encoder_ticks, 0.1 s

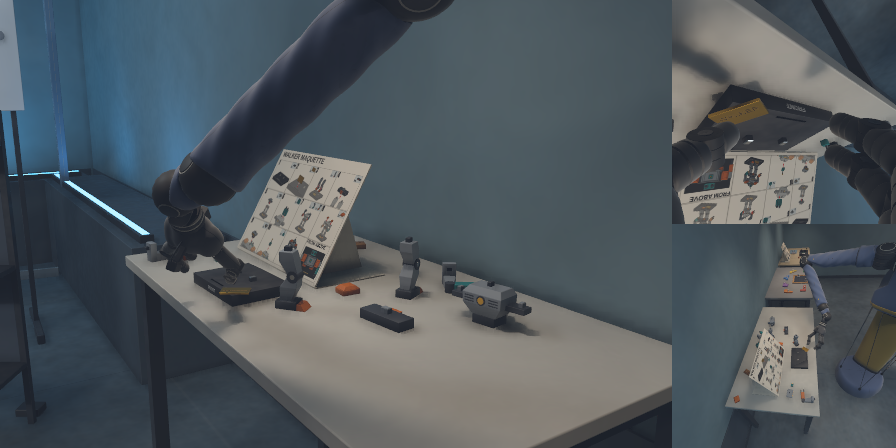R joints 71 73 -128 129 20 -47 11, 594 -358 86, 72 10 -69, 13 95 28, 75, tips 0 -50 177, 15 48 178, -15 48 178. Torso joints 857. Base. Camera -554 -810 437, 96 16 -21, 17 -99 0
2854,2879,588,3516,2274,1510,2173,75,0,-50,177,15,48,178,-15,48,178,857,0,0,2048

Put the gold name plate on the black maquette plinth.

2803,2894,576,3485,2434,1590,1988,76,0,-50,177,15,48,178,-15,48,178,857,0,0,2048
